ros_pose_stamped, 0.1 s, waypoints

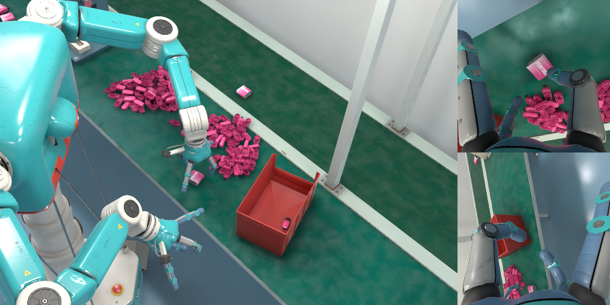R 473 -269 187, 71 1 -70, -65 38 -66, 30, tips 0 -22 111, 96 0 108, 0 22 111, -96 0 108. L 467 72 70, 5 1 -100, -92 38 -4, 53, tips 0 33 123, 94 0 111, 0 -33 123, -96 0 109. Camera 539 -938 1376, 1 64 -77, 100 2 3
right_pose: {position: {x: 0.4734, y: -0.2688, z: 0.1873}, orientation: {x: -0.515, y: 0.765, z: -0.211, w: 0.324}}
right_gripper: {position: 0.0303}
right_thumb: {thumb_x: 0.0000, thumb_y: -0.0220, thumb_z: 0.1113}
right_index: {index_x: 0.0964, index_y: 0.0000, index_z: 0.1084}
right_middle: {middle_x: 0.0000, middle_y: 0.0217, middle_z: 0.1111}
right_ring: {ring_x: -0.0965, ring_y: 0.0000, ring_z: 0.1082}
left_pose: {position: {x: 0.4670, y: 0.0723, z: 0.0695}, orientation: {x: -0.557, y: 0.830, z: -0.008, w: 0.022}}
left_gripper: {position: 0.0534}
left_thumb: {thumb_x: 0.0000, thumb_y: 0.0334, thumb_z: 0.1230}
left_index: {index_x: 0.0936, index_y: 0.0000, index_z: 0.1109}
left_middle: {middle_x: 0.0000, middle_y: -0.0334, middle_z: 0.1233}
left_ring: {ring_x: -0.0961, ring_y: 0.0000, ring_z: 0.1087}

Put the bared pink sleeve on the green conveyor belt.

right_pose: {position: {x: 0.4734, y: -0.2689, z: 0.1873}, orientation: {x: -0.515, y: 0.765, z: -0.211, w: 0.324}}
right_gripper: {position: 0.0302}
right_thumb: {thumb_x: 0.0000, thumb_y: -0.0219, thumb_z: 0.1113}
right_index: {index_x: 0.0960, index_y: 0.0000, index_z: 0.1088}
right_middle: {middle_x: 0.0000, middle_y: 0.0218, middle_z: 0.1110}
right_ring: {ring_x: -0.0958, ring_y: 0.0000, ring_z: 0.1080}
left_pose: {position: {x: 0.4562, y: 0.0785, z: 0.0546}, orientation: {x: -0.556, y: 0.831, z: 0.012, w: 0.014}}
left_gripper: {position: 0.0538}
left_thumb: {thumb_x: 0.0000, thumb_y: 0.0335, thumb_z: 0.1230}
left_index: {index_x: 0.0964, index_y: 0.0000, index_z: 0.1082}
left_middle: {middle_x: 0.0000, middle_y: -0.0333, middle_z: 0.1235}
left_ring: {ring_x: -0.0962, ring_y: 0.0000, ring_z: 0.1087}
